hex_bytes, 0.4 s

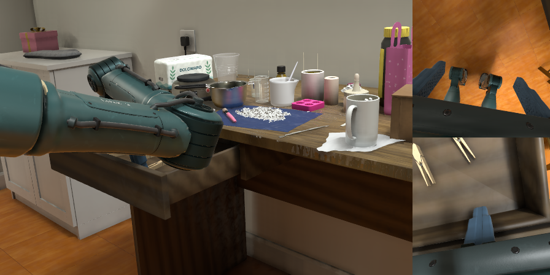R -153 338 917, 19 97 18, 70 0 -72, 0. L -514 118 870, 0 100 0, 100 0 -1, 110. Camera 384, -2 29 96, 100 6 0

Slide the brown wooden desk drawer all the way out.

7B77FF7ED81F81D80EFFF800800800800800800000
